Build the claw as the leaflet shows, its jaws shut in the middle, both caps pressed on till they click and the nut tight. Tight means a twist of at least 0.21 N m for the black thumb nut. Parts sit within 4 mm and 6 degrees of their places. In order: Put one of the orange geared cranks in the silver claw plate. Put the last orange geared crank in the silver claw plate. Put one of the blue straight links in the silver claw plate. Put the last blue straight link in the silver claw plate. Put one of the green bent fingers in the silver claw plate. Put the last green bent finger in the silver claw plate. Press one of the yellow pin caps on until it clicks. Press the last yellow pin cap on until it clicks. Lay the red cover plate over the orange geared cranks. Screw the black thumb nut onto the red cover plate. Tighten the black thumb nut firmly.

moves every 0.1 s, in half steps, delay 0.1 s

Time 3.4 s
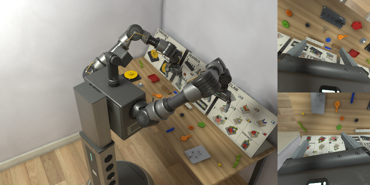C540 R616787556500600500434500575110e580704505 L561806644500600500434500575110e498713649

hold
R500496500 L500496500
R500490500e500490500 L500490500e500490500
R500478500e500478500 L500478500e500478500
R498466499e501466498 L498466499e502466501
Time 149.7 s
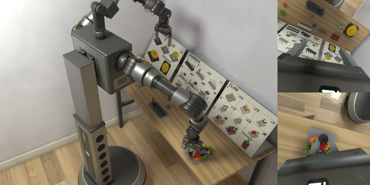C540 R580857526500600501417500556029e567732499 L544753685500600500434500576110e481661689

R497508493499618502500
R497508493499598502500
R497508493499572502500
R496508495499540502500
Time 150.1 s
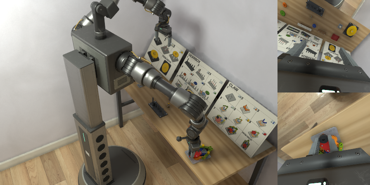C540 R580857525501600500487500599029e567732498 L545753684500600500434500576110e481661689

R496508495499516502500
hold
hold
R496502495499500502515
R496498495499500502511
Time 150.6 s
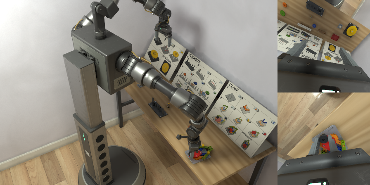C540 R580857525501600500499500600029e567732498 L545753684500600500434500576110e481661689

hold
R500496500500496500500
R499498502500476500500
R499498502500450500500
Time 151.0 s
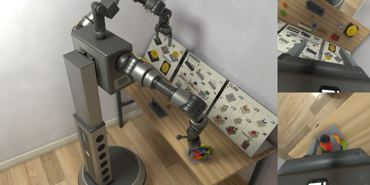C540 R580857525500600500498500600040e567732498 L545753684500600500434500576110e481661689

R500500500500418500500
R500500500500392500500
R500500500500380500500e506496506
R500500500500376500500
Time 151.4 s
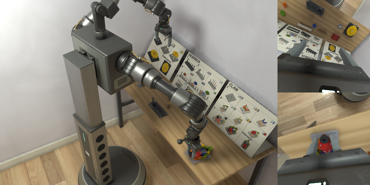C540 R580857525500600500448500585040e567732498 L545753684500600500434500576110e481661689

R502498501500376500500
R500500500500376500500
R500500500500378500500
R498500499500376500500
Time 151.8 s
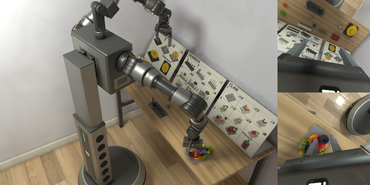C540 R580857525500600500401500515040e567731498 L545753684500600500434500576110e481660689

R500500500500378500500
R500500500500376500500
R499500502500378500500
R500498500500376500500
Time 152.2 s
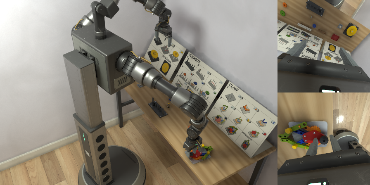C540 R580857525500600500425500434040e567732498 L545753684500600500434500576110e481660689

R500498500500374500500e504496505
R500500500500376500500e504496505
R499500502500378500500e503498502
R499500502500378500500e502498501
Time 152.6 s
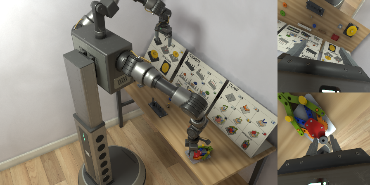C540 R580857525500600500502500400040e568731499 L545753684500600500434500576110e481660689

R500498500500376500500
R498500499500376500500
R500502500502378501500
R500500500502376501500
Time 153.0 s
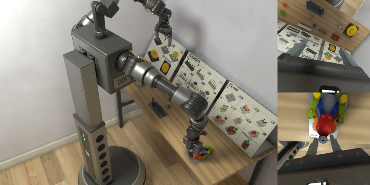C540 R580857525500600499577500437040e568731499 L545753684500600500434500576110e481660689

R500498500500376500500
R498500499500380500500
R500500500500402500500
R499500502500428500460
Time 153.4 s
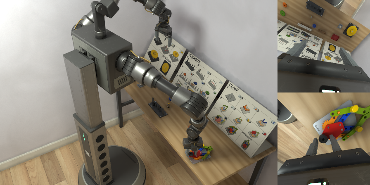C540 R580857525500600500598500518040e568731499 L545753684500600500434500576110e481660689

R499500502500460500500
hold
hold
hold
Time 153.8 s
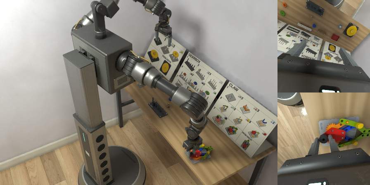C540 R580857525500600500587500550030e568731499 L545753684500600500434500576110e481660689

hold
hold
R500502500500508500500
R500504500500518500500
R500506500500540500500
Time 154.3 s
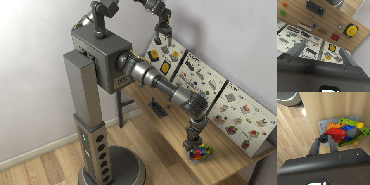C540 R580857525500600500588500548029e568731499 L545753684500600500434500576110e481660689

R500508500500564500500e507502507
R500510500500590500500
R500510500500610500500
R500510500500620500500
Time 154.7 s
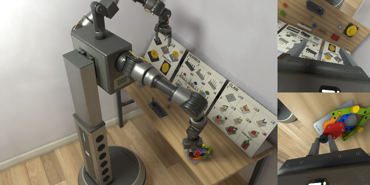C540 R580857525500600500600500509029e569731500 L544753684500600500434500576110e481661689

R503510499500622500500
R503510499500622500500
R503510499500622500500
R503510499500624500500
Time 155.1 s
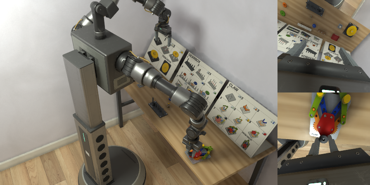C540 R579857525500600500566500425029e568731499 L544753684500600500434500576110e481661689

R504510498498622499500
R504510498498622499500
R505510496500622500500
R505510496500622500500e505502508
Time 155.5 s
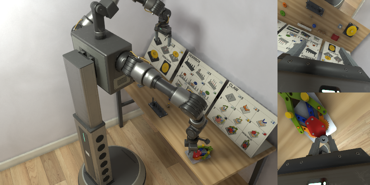C540 R579857525500600500486500401029e567732499 L544753684500600500434500576110e481661689

R505510496498622499500
R505510496498624499500
R505510496500622500500
R504510493500622500500
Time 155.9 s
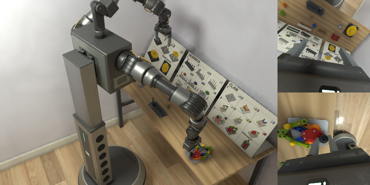C540 R579857526500600501416500445029e568732499 L544753684500600500434500576110e481660689

R504510493499622502500
R503510492499622502500
R502510494499622502500
R502510494499624502500
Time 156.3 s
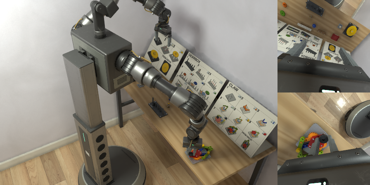C540 R580857526500600501403500526029e567732499 L544753685500600500434500576110e481660689

R500510493499624502500
R500510493499622502500
R499510494499618502500
R499510494499598502500e506504506
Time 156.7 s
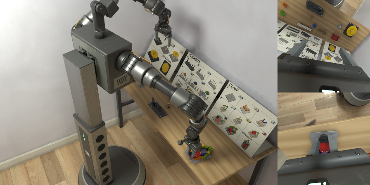C540 R580857525501600500456500590029e567732498 L544753684500600500434500576110e481660689

R498510496499572502500
R498510496500540500500
hold
R498510496499504502500
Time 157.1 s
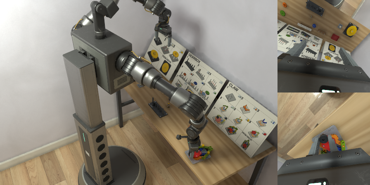C540 R580857525501600500497500600029e567732498 L544753684500600500434500576110e481660689

hold
hold
hold
R498504496499500502514
R498500496499500502511
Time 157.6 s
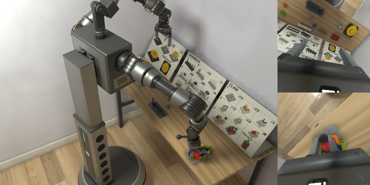C540 R580857525501600500499500600029e567732498 L544753684500600500434500576110e481660689

hold
R500496500500496500500
R499496502500476500500
R499498502500450500500
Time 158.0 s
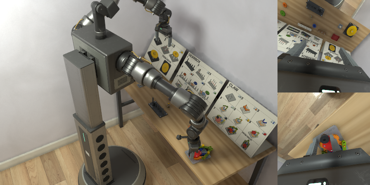C540 R580857525500600499496501600040e567732498 L545753684500600500434500576110e481660689

R499500502502418501500
R500502500502392501500
R501500498500380500500
R500500500500378500500
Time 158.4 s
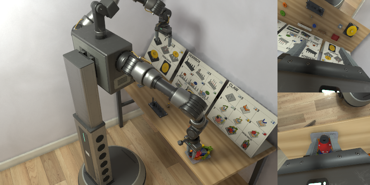C540 R580857525500600500439500579040e567732498 L545753684500600500434500576110e481660689

R500500500500376500500
R500500500500378500500
R500500500501376498500
R500500500500376500500
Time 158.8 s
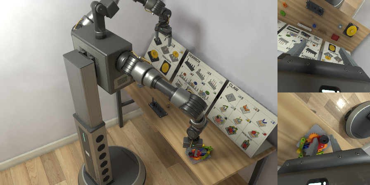C540 R580857525500600500400500504040e567732498 L545753684500600500434500576110e481660689

R498500499500376500500e506496506
R500498500500376500500
R502498501500378500500
R499500502500376500500
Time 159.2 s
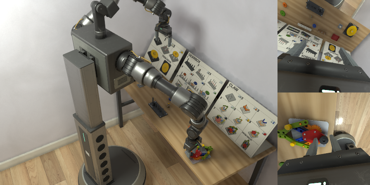C540 R580857525500600500432500427040e567731499 L545753684500600500434500576110e481660689

R499500502500376500500
R498500499500376500500
R498500499500376500500
R500500500500374500500
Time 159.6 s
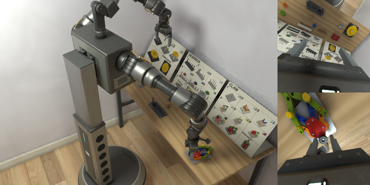C540 R580857525500600500512500401040e568732499 L545753684500600500434500576110e481660689

R499500502500376500500
R500500500502378501500
R500500500502378501500
R500500500500376500500e505496503
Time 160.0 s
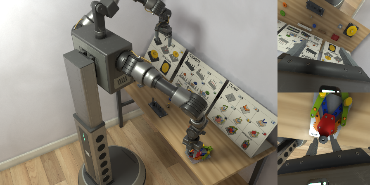C540 R580857525499600500584500446040e568732499 L545753684500600500434500576110e481660689

R499500502500378500500e506496506
R501498503500380500500e503496502
R498498499500400500500e502498501
R500500500500428500460
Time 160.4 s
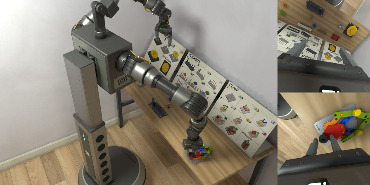C540 R580857525500600500596500527040e568731500 L545753684500600500434500576110e481660689

R500500500500460500500
hold
hold
hold
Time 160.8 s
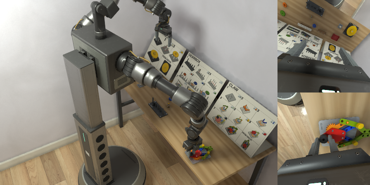C540 R580857525500600500586500550029e569731500 L545753684500600500434500576110e481660689

hold
R500500500500502500500
R500502500500508500500
R500504500500518500500
R500508500500540500500
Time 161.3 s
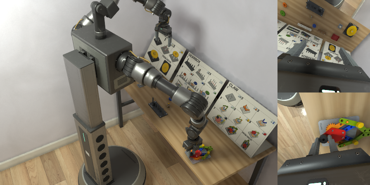C540 R580857525500600500588500547029e569731500 L545753684500600500434500576110e481660689

R500510500500566500500
R500510500500590500500
R500510500500610500500
R502510501500620500500
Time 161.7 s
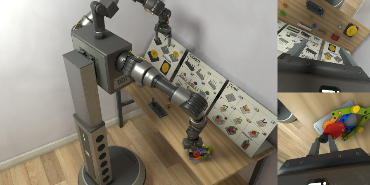C540 R580857525500600500600500509029e568731500 L544753684500600500434500576110e481660689

R503510499500622500500
R503510499500622500500
R503510499500622500500
R504510498500620500500
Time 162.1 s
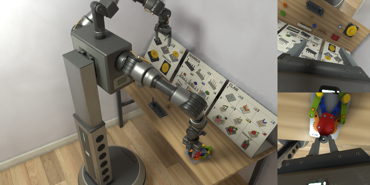C540 R579857525500600500565500424029e568732499 L544753684500600500434500576110e481660689

R504510498500622500500
R506510499498622499500e505504508
R507510497498622499500e506504509
R507510497500624500500
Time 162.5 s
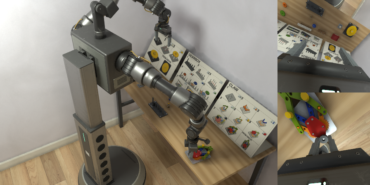C540 R579857525500600500486500401029e567732499 L544753684500600500434500576110e481660689

R505510496500622500500
R505510496498622499500
R505510496498622499500
R503510495500622500500
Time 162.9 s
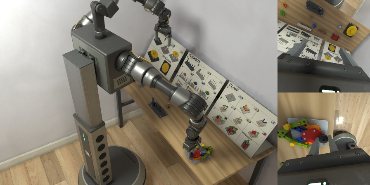C540 R579857526500600500417500445029e567732499 L544753684500600500434500576110e481660689

R503510495500622500500
R502510494499622502500
R502510494499624502500
R502510494499622502500
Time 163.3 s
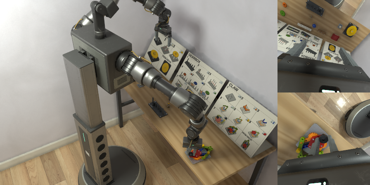C540 R580857526500600501404500527029e567732498 L544753685500600500434500576110e481660689

R502510494499622502500
R499510494499620502500e506504506
R499510494499618502500
R499510494499600502500
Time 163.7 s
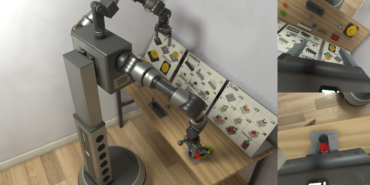C540 R580857525501600500447500585029e567733498 L544753684500600500434500576110e481660689

R498510496499574502500
R498510496500542500500
hold
hold
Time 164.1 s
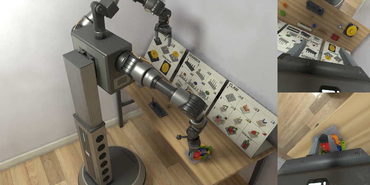C540 R580857525501600500498500600029e567733498 L544753684500600500434500576110e481660689

hold
R498504496499500502515
R499500497499500502512
R499498497
R500496500500496500500
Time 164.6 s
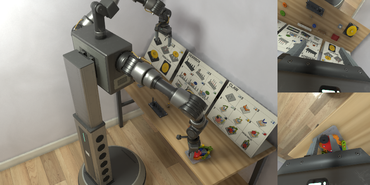C540 R580857525500600499499501600044e567733498 L545753684500600500434500576110e481661689

R499498502500476500500
R499498502500450500500
R500500500500418500500
R500500500500392500500
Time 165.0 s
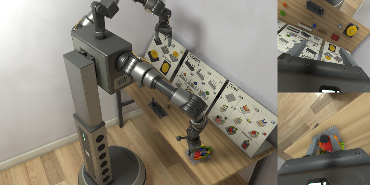C540 R580857525500600499482501598041e567732498 L545753684500600500434500576110e481660689

R500502500502380501500
R500500500502376501500
R500500500500376500500
R499500502500376500500
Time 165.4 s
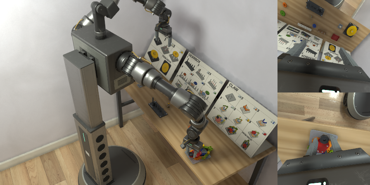C540 R580857525500600500417499555041e567732498 L545753684500600500434500576110e481660689

R497500501500378500500
R498500499500378500500e504496505
R500500500501376498500e504494505
R502500501501376498500
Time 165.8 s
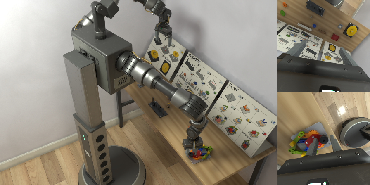C540 R580857525499600500404499472041e567732498 L545753684500600500434500576110e481660689

R500500500500376500500
R500500500500376500500
R500500500500376500500
R498500499500376500500
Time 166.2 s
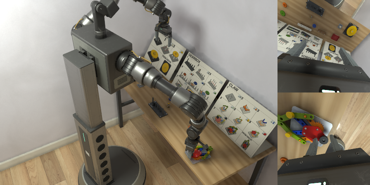C540 R580857525500600500459500409041e567732499 L545753684500600500434500576110e481660689

R497500501500376500500
R499500502500378500500
R500498500500378500500
R500498500500376500500
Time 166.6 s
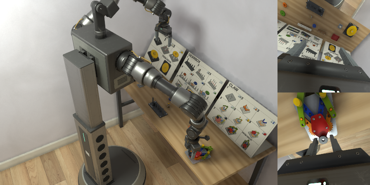C540 R580857525500600500544500410041e567732499 L545753684500600500434500576110e481660689

R500498500500378500500
R500500500500378500500e507496504
R500500500500376500500
R502498501500380500500
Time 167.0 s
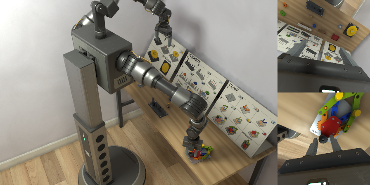C540 R580857524500600499597500475041e568732499 L545753684500600500434500576110e481660689

R498500499500400500500
R498500499500428500460
R498500499500460500500
hold
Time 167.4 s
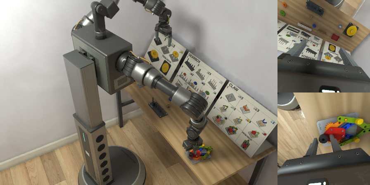C540 R580857525500600500592500540041e568731499 L545753684500600500434500576110e481660689

hold
hold
R499502502500508500500
R499506502500518500500
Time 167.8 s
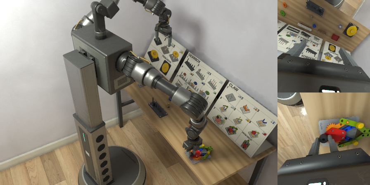C540 R580857525500600500587500550029e568731499 L545753684500600500434500576110e481661689

R499508502500540500500
R499510502500564500500
R499510502500592500500
R499510502500610500500
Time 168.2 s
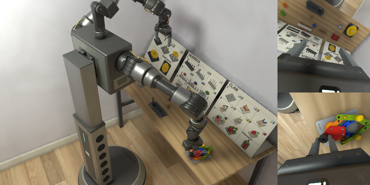C540 R580857524500600499597500526029e568731499 L544753684500600500434500576110e481660689

R502510501500620500500
R502510501500622500500
R502510501500624500500
R504510500500622500500
